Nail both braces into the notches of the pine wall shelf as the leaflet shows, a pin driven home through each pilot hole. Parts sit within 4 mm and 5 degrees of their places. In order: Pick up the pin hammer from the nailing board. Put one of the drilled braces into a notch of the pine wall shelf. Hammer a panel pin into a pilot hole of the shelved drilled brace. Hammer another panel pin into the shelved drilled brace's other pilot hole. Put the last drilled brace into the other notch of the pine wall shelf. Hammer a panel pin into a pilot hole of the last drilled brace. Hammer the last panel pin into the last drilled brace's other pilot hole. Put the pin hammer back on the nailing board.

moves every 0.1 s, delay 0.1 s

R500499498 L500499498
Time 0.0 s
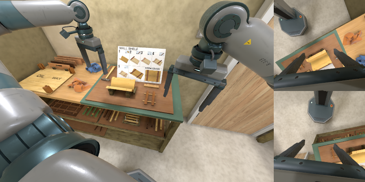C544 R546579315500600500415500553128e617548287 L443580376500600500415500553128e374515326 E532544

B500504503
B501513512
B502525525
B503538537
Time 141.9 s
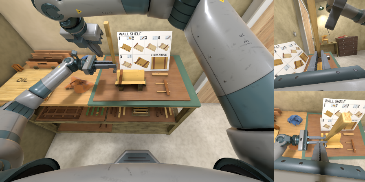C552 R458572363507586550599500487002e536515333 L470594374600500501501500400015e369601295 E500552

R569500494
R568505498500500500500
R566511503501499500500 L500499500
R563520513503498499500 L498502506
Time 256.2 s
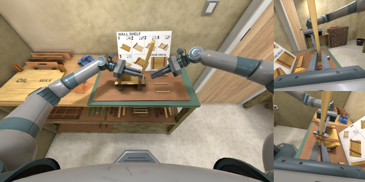C552 R525615368418557499499500600009e638564308 L511612368597521484484500401015e390601314 E500552

hold
L499504497
hold
hold
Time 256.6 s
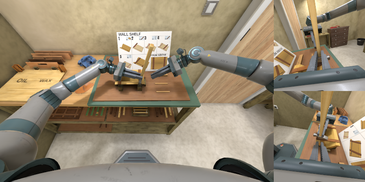C552 R525615369418557499499500600009e638564308 L510615369597520485484501401015e390603314 E500552

L499504498
hold
hold
L502460498
L506414499
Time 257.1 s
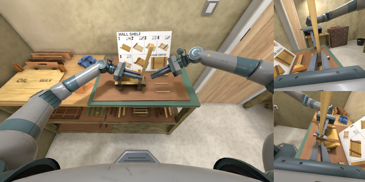C552 R525615369418557499499500600009e638564308 L510615368597520485484500401015e390603314 E500552

L509362499e492428532
L509361496e497424532
L501445496e499471512
L493554498e502532488
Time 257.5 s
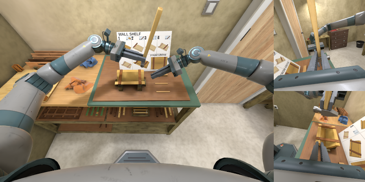C552 R525615368418557499499500600009e638564308 L513575368596522485484500401015e387584322 E500552

L486647500e509583467
L484671499e517591462
L493575496
L505448496
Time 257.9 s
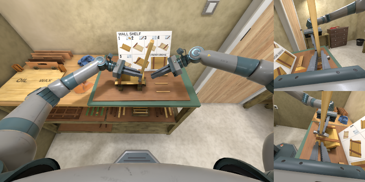C552 R525615368418558499499500600009e639564308 L510615368597518484484500401015e389600314 E500552

L512369496
L514334498e494409540
L505424495
L496538495
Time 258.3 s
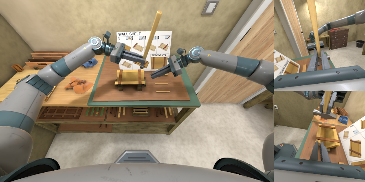C552 R525615368418557499499500600009e638564308 L513577368596522485484500401015e387585321 E500552

L487639497
L482674499e517592461
L489589499
L501462500
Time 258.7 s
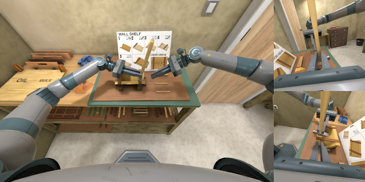C552 R525615368418558499499500600009e639564308 L509616368597519484484500401015e389600314 E500552

L511378502
L517328506e497403546
L510402501e502446526
L498515498e502510497
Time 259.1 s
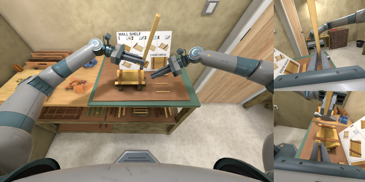C552 R525615368418557499499500600009e638564308 L513578369596522485484500401015e387587320 E500552

L487626498e506572471
L479680501e516596460
L487617499
L501491498
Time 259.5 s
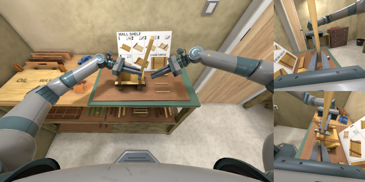C552 R525615368418557499499500600009e639564308 L509615370597520484484500401015e389598316 E500552

L512393496
L518334497e490408541
L513377494
L502487493
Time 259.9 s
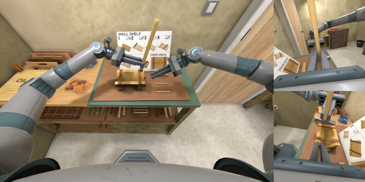C552 R525615368418557499499500600009e638564308 L513582370596522485485500401015e388589319 E500552

L491600496
L482668500e514591462
L484632499e513567470
L496512497
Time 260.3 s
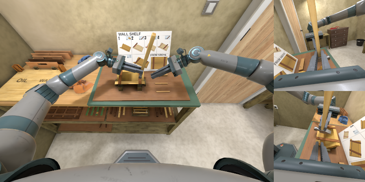C552 R525615369418557499499500600009e638564308 L510611369597520484484500401015e389597317 E500552

L508396496
L514339497
L512371496
L502480496e501490505
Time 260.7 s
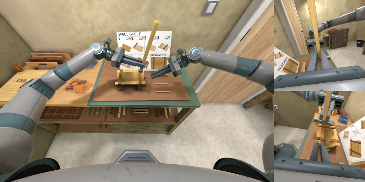C552 R525615368418557499499500600009e638564308 L512583369596522485485500401015e387590319 E500552

L492593497e505552480
L484668500e514590463
L487637499
L500517498
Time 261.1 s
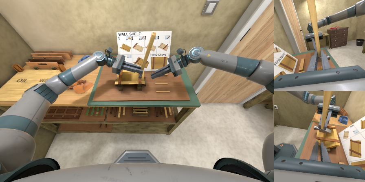C552 R525615369418557499499500600009e638564308 L510610369597520484484500401015e388596317 E500552

L512397499
L517339500e492410542
L512370499e498427533
L501480496
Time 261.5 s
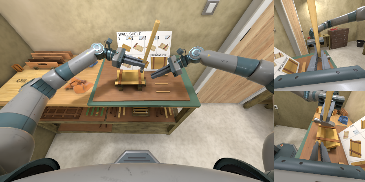C552 R525615368418557499499500600009e638564308 L513583369596522485484500401015e388590319 E500552

L490594497
L483669500
L486636500e515571470
L498518498e502507497
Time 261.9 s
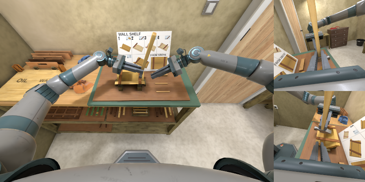C552 R525615369418557499499500600009e638564308 L511611370597520484484500401015e389597317 E500552

L505438496
L503461496
L497513495
L494545496
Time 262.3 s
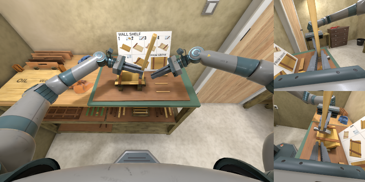C552 R525615368418557499499500600009e638564308 L511605369596523485484500401015e388596317 E500552

L495537498
L498521498500500500500
L499511498
hold
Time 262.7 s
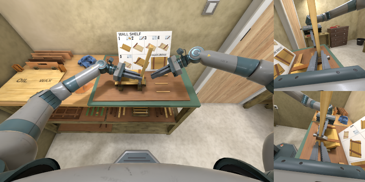C552 R525615368418557499499500600009e638564308 L510616368597520485484500401015e390603313 E500552

hold
hold
hold
hold
L501463499
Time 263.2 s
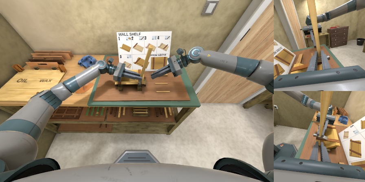C552 R525615369418557499499500600009e638564308 L510616369597520484484500401015e390604313 E500552

L502417501
L506365504e491429532
L507361502e497424533
L501443500e500471513
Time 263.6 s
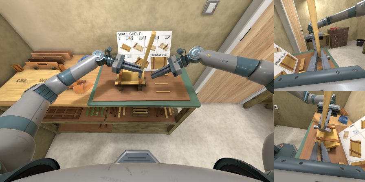C552 R525615368418557499499500600009e638564308 L511595369596522485484500401015e388592318 E500552

L492550498e502530488
L486646499e509580468
L485672499e520590463
L495578496e510540483
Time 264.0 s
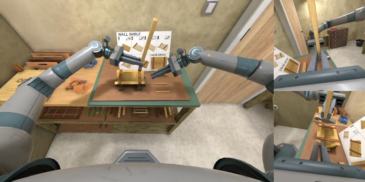C552 R525615369418557499499500600009e638564308 L509596370596522484484500401015e387592318 E500552

L507450494e495475511
L515372493
L516333497
L506419496
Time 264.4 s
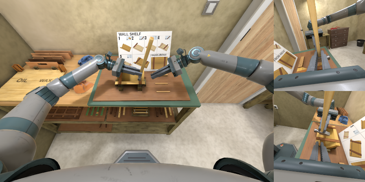C552 R525615368418557499499500600009e638564308 L510600369597521485485499401015e388595317 E500552

L496535496e503523491
L488640498e509578468
L486673498e519590462
L496582497e511543482
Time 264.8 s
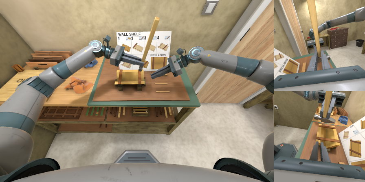C552 R525615369418557499499500600009e638564308 L510595369596522484484500401015e387592318 E500552

L509455497e498477512
L515374496
L517332497
L506411494
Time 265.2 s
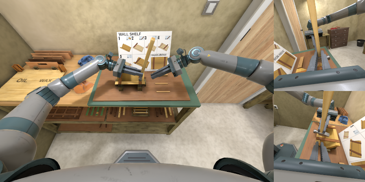C552 R525615368418557499499500600009e638564308 L512601369597521485485499401015e389595317 E500552

L495524496
L486629499e507573470
L483675501e518592461
L490601499e511550478
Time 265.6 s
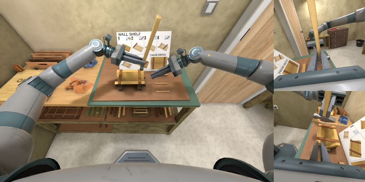C552 R525614369418557499499500600009e638564308 L512593369596522484484500401015e388592319 E500552

L502475498e498487506
L510383498e486429532
L515328500e492405543
L509389498
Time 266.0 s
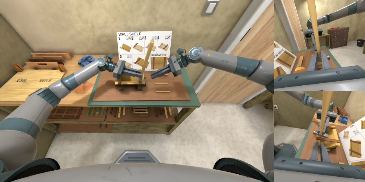C552 R525615368418557499499500600009e638564308 L511604369597520485485499401015e389597316 E500552

L498501499
L489614501
L484676502e518595462
L489626497
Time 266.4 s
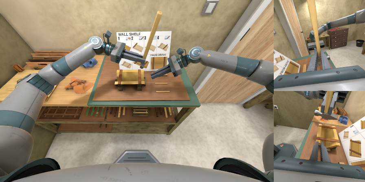C552 R525614369418557499499500600009e638564308 L512590370596522484484500401015e388589320 E500552

L500502494
L507393494
L511336497e487411538
L507370497e494428530
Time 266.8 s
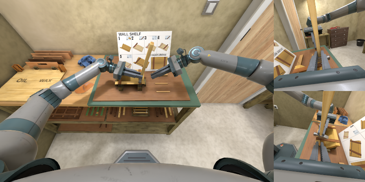C552 R525615368418557499499500600009e638564308 L511606369597520485485499401015e389599315 E500552

L499480497e500490504
L492595498e506555478
L485670500e516593462
L487637499e516572469
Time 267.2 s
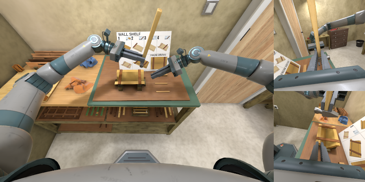C552 R525615369418557499499500600009e638564308 L511587369596523484484500401015e387587321 E500552

L496517499e502509497
L507396501e491447525
L513338503e491411541
L512369501
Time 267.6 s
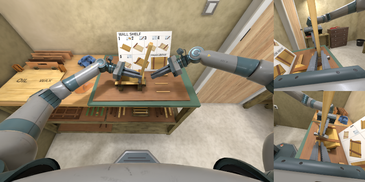C552 R525615368418558499499500600009e639564308 L510607370597520485485499401015e389599315 E500552

L502481497
L492596496
L483671497e513593461
L484638496
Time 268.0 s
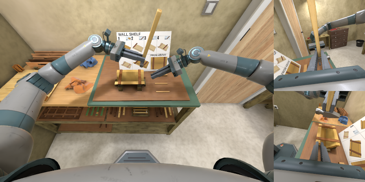C552 R525615369418557499499500600009e638564308 L511588370596523485484500401015e388588321 E500552

L496517494
L504433493
L505454494
L501507496
